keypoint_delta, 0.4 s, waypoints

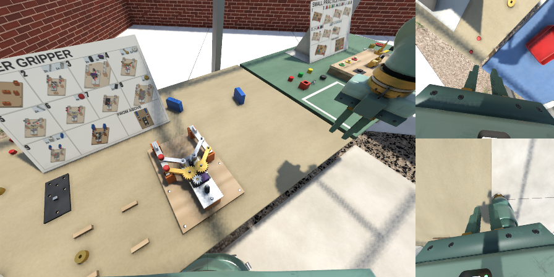R 333 279 247, 0 100 0, 67 0 -75, 19. L -703 238 262, -8 100 6, -51 1 -86, 27. Base. Camera 430, 0 78 62, 100 0 0

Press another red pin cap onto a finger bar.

R500500501500500499500500499 L518543537456490532478491532 B500500500
